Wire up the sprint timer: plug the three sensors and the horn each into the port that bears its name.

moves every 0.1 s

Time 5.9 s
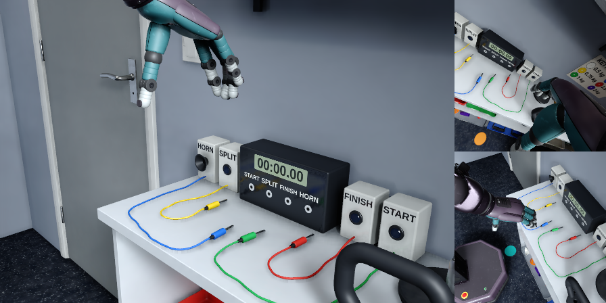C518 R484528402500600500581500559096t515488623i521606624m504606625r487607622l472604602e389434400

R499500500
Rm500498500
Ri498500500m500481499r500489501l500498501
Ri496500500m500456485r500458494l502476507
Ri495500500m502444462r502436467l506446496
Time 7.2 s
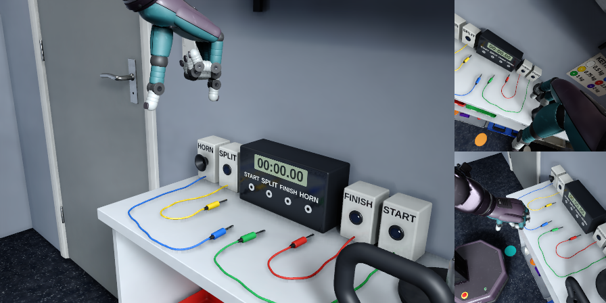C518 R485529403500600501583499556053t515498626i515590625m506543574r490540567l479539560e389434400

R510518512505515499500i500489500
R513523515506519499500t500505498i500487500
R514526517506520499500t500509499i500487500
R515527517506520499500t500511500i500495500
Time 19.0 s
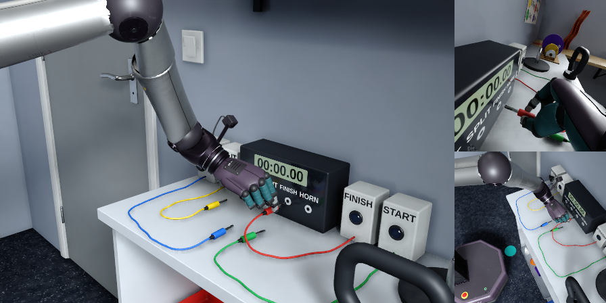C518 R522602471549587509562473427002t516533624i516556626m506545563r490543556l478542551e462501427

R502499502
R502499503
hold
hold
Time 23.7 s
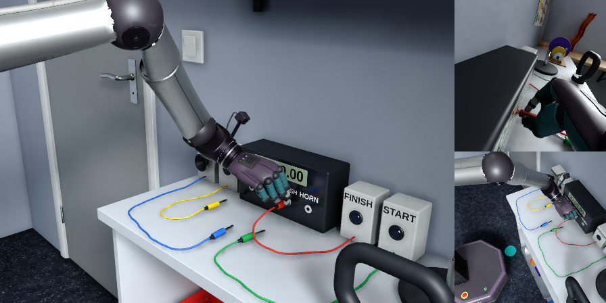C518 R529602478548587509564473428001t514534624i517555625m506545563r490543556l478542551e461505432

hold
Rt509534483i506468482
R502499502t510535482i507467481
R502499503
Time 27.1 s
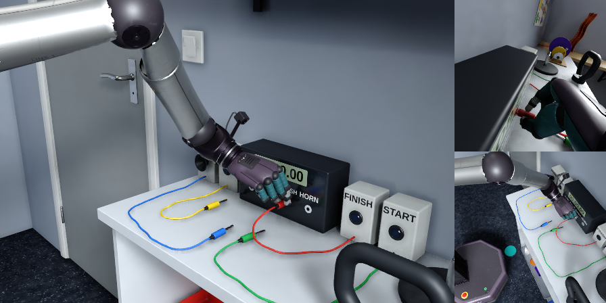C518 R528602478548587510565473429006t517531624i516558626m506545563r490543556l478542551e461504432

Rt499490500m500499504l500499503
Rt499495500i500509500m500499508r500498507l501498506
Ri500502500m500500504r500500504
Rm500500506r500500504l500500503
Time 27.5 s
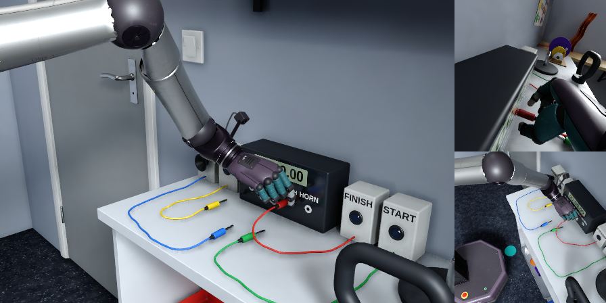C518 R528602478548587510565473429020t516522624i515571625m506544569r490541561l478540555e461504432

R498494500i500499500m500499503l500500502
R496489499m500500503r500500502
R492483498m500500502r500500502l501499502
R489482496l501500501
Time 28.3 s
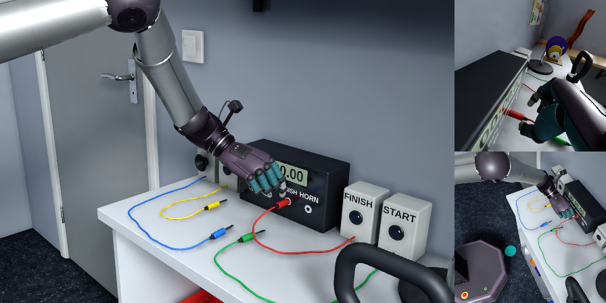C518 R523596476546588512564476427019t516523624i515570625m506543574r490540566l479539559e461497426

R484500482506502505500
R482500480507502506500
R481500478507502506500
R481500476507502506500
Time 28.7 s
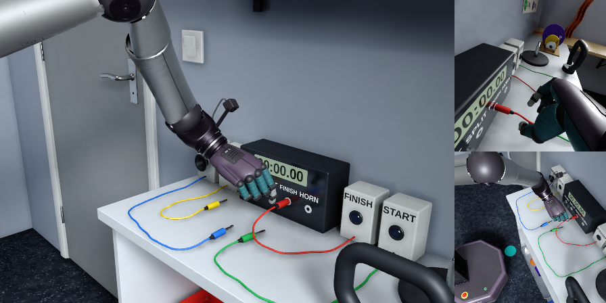C518 R518596470540590518564486424019t516523624i515570625m506543574r490540566l479539559e461493418

R481502473506502505500
R481504472506502505500e497491469
R483504474505502505500e497494472
R487503478504501504500e497495477
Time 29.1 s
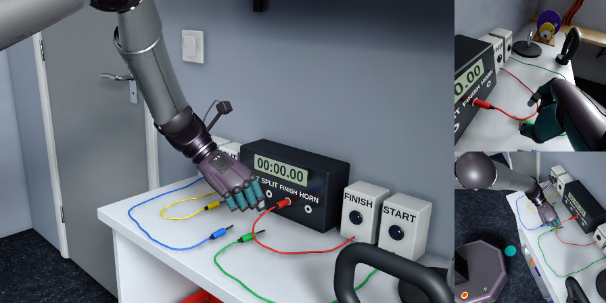C518 R510598460535591524562497422019t516523624i515570625m506543574r490540566l479539559e460490408

R492501486e498497486
R496501494501500501500
hold
hold
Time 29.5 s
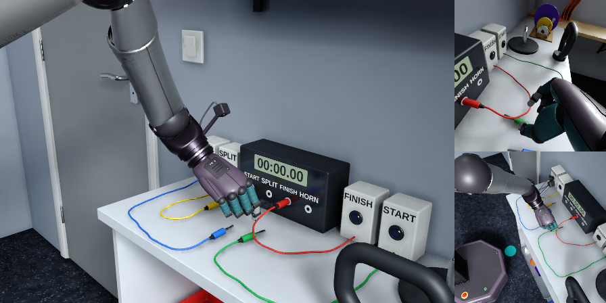C518 R508598457533591526562500422019t516523624i515570625m506543574r490540566l479539559e459489405

hold
R497501498
R496503497t500506499i500494499m500500499
R495505495t500502500i500498500m500501500
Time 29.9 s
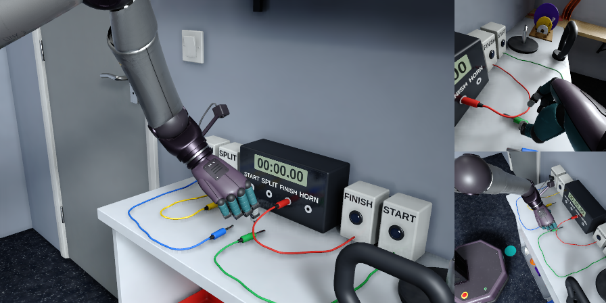C518 R507599456533591526562500422015t516526624i515568625m506543574r490540566l479539559e459489404

R494507495t500508499i501493499m500500499r500500499l500500499
R494508495t500498500i500502500m500500501r500500501l500500501
R493510495t500506499i500494499m500500499r500500499l500500499
R494510496t499497501i499503501m500500501r500500501l500500501
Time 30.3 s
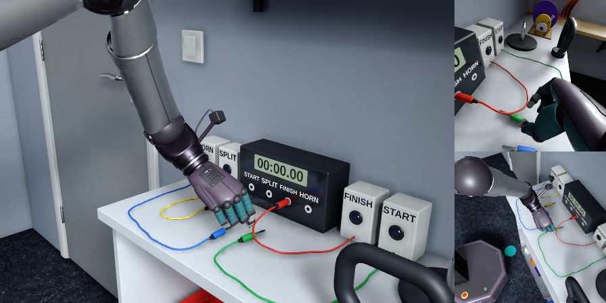C518 R506602455533591526562500422010t516529623i516565624m506543573r490540566l479539559e460491404

R495511497
R497510499
R498511499
R499511500
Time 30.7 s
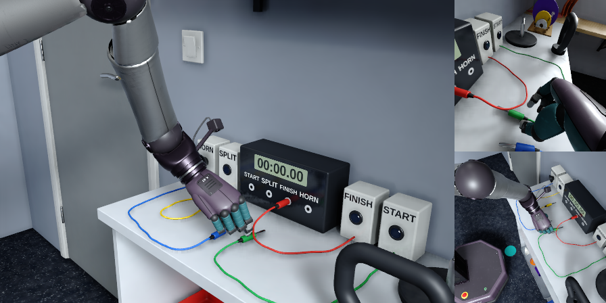C518 R505606454533591526562500422015t515526625i515568626m507543574r490540566l478539560e460493405

R499512500
R500511501
R500509501
R502507504
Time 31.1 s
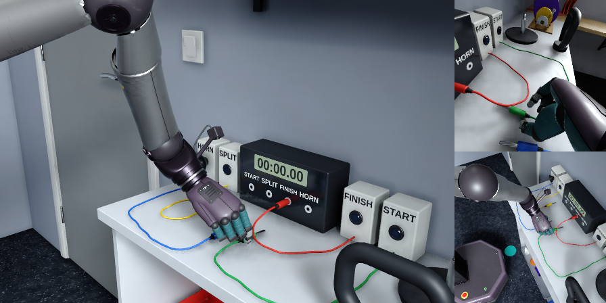C518 R505610455533591526562500422015t515526625i515568626m507543574r490540566l478539560e462497406

R505506506
R507503507
R507501505
R504500503
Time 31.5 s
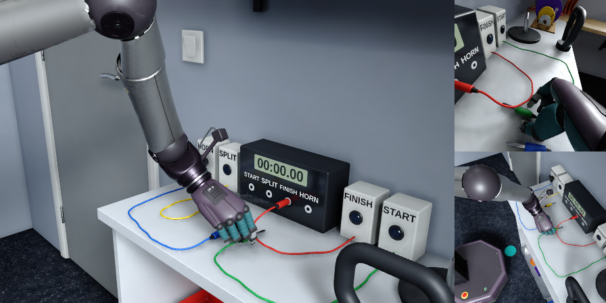C518 R507611457533591526562500422015t515526625i515568626m507543574r490540566l478539560e462499408

hold
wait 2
R500499499t500506500i500494500
R500500499
Rt500506500i500494500
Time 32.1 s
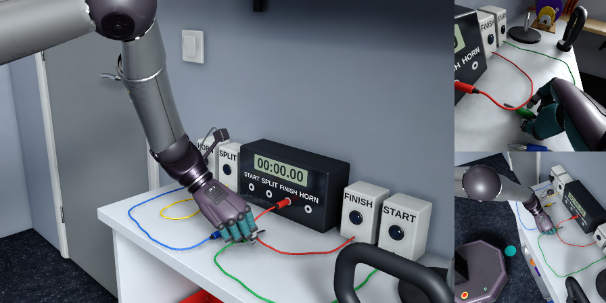C518 R508611457533591526562500422011t515528625i515566626m507543574r490540566l478539560e462499408

R500500499t500505500i501494500
Rt500505500i501494500
Rt500505500i501494500
Rt500502499i500497499
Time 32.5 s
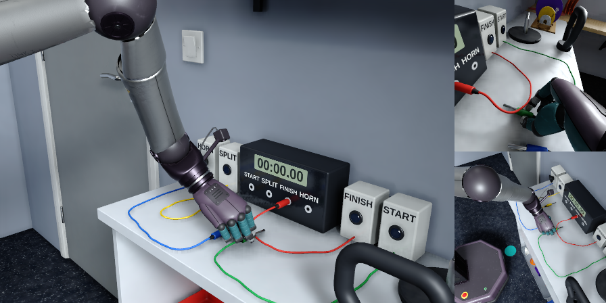C518 R508611457533591526562500422003t515534625i516559626m507543574r490540566l478539560e462499408

Rt501517495i503483494m500500498r500500498l501500499
Rt503530487i506470486m500500497r500500497l501500497
Rt503532486i506470485
Rt503532485i506469484m500500497r500500497
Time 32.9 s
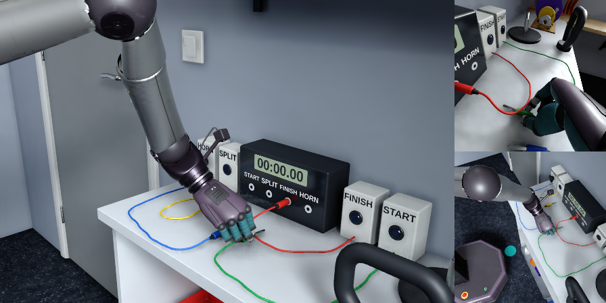C518 R508611457533591526562500421000t516535625i516557626m507543572r490540564l479539558e462499408

Rt504535483i507467482m500500497r500500497l501500497
Rt503530487i506472486m500500497
Rt502524490i504477489m500500497r500500497
R496500498t501519493i503482493m500500497r500501498l500501498
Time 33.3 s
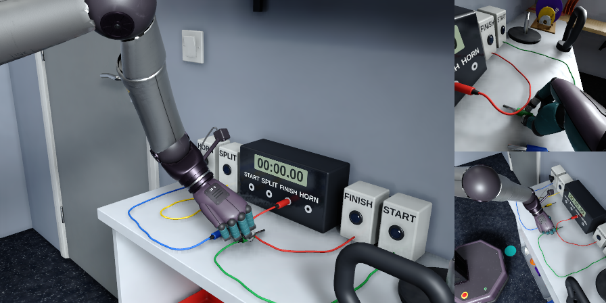C518 R508611457533591526562500421000t515536625i516556625m507544569r490540561l479539555e462499408

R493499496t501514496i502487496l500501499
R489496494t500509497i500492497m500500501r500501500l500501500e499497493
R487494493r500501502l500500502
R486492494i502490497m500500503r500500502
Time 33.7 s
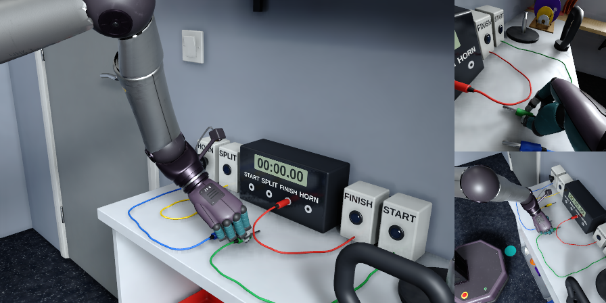C518 R505611455533591526562500421001t515535625i516557626m507544568r490541560l479540554e462498406

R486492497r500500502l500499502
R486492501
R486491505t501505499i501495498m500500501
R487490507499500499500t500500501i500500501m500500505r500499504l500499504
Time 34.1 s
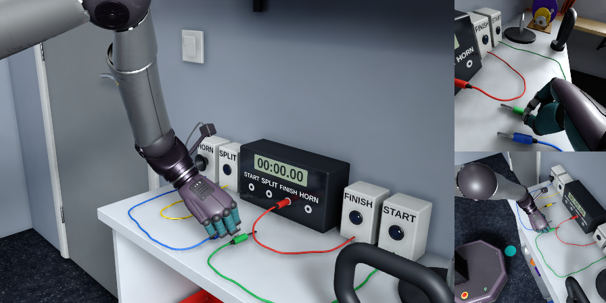C518 R501608455533591526562500422000t515540623i517551624m507544570r490541562l479539556e461495406

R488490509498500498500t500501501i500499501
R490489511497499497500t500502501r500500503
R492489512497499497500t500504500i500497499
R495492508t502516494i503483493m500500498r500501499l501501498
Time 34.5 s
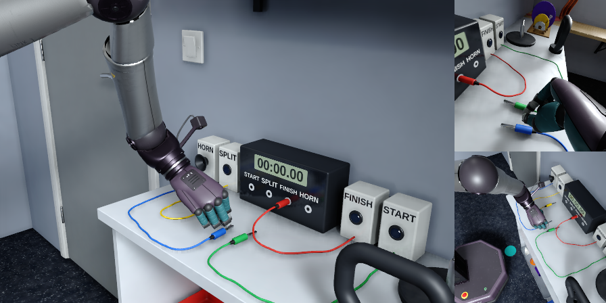C518 R497604459535591523562496422000t515540625i517552626m507544574r490540566l478539560e461493410

Rt502524490i504476489m500500497r500500497
R499499500t502514494i503485494m500500497l501501497
Rt501504498i501495498m500500497r500500497l501500497
R500500499t501501499i500498499l500500498
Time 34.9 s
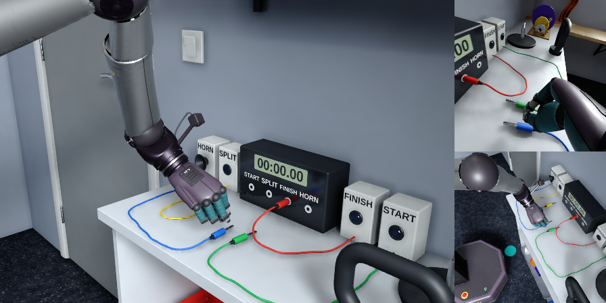C518 R497603460536591523563495422000t515541624i520550625m507544571r490540563l479540557e461493411

R502500497t500495500i498505501m499500500r500500501l500500501
R504501495501500501500t500487500i499515501m500500503
R506501493t500485500i498518500m500500504
R508501492502499501500r500500502l500500502
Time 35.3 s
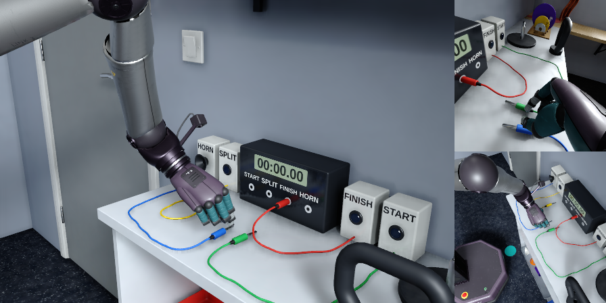C518 R498604459535591523563496422008t515530624i517562626m506544573r490540564l479540558e461493410

R508501492502499501500t500494500i498507499r500500502
R509501491502499501500t500499500i499502500
R509502491502499501500
R508502492501499501500
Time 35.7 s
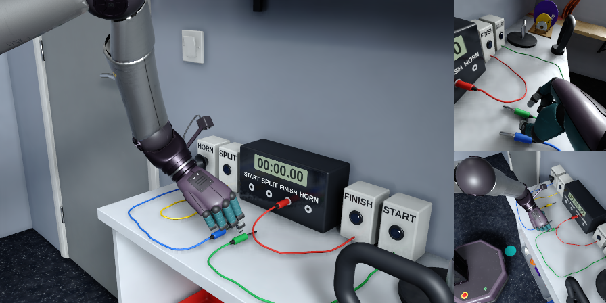C518 R501605456534591526564498423017t515525624i515569626m506544574r490540566l479540559e460492406

R506502494501499501500
R503502496
hold
R500500499
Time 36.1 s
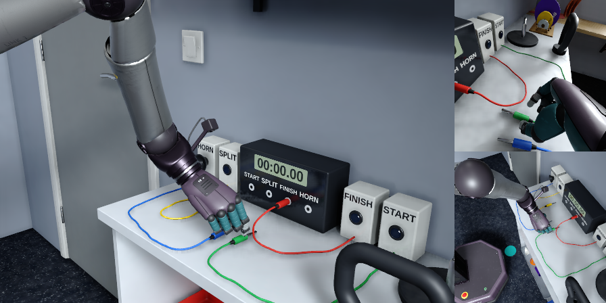C518 R503605454533591527564500423016t515525624i515569626m506544574r490540566l479540559e460492405

hold
hold
R500501500
R500503500
R501505501
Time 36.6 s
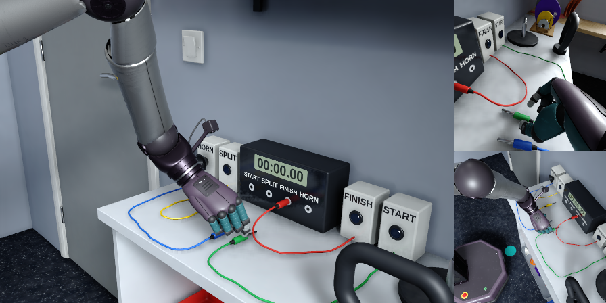C518 R503606454533591527564500423016t515525624i515569626m506544574r490540566l479540559e460493405

R501507501
R501508502
R501510502
R501510502
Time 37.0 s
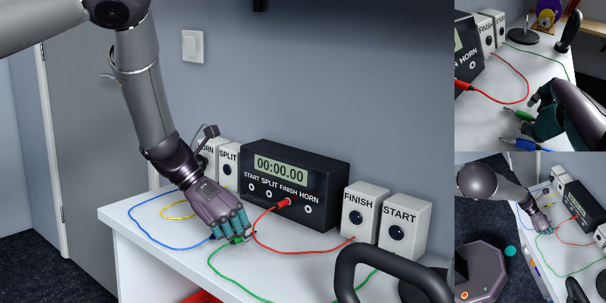C518 R504609455533591527564500423016t515525624i515569626m506544574r490540566l479540559e461495406

R501510502
R501508501
R500506501
hold
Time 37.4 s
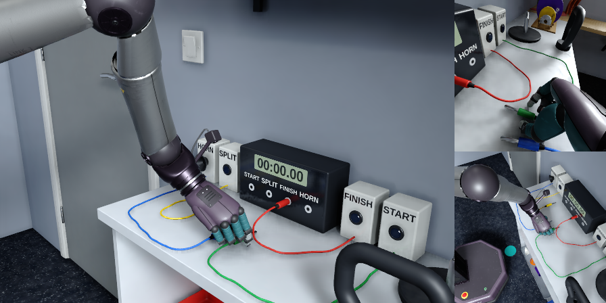C518 R504612456533591527564500423016t515525624i515569626m506544574r490540566l479540559e462498407

hold
Ri500499500
Rt500501501
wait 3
Rt500506500i500495500
hold
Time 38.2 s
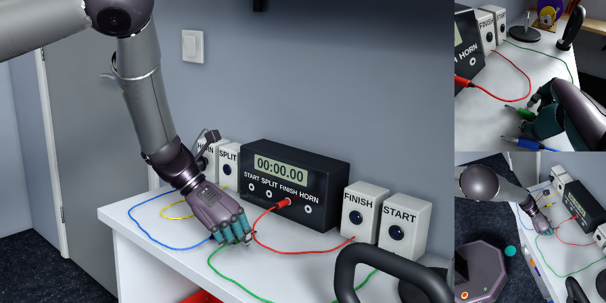C518 R504612456532591527564500423014t516527625i515568626m506544574r490540566l479540559e462498407

Rt499506500i500495500
R500503499t499507499i500494500
Rt499507499i501494500
Rt499507499i501494500
